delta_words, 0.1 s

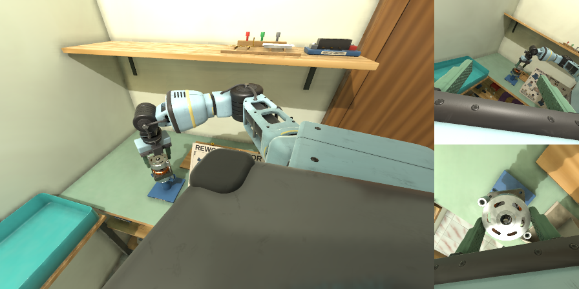R -235 441 451, -9 99 12, 82 1 58, 73. L -372 162 -278, -17 7 98, 96 -21 18, 110. Base. Head -61 39. Camera 632, 0 63 78, 100 0 0

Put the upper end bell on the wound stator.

R down 2 close 10 L right 0 B500500500
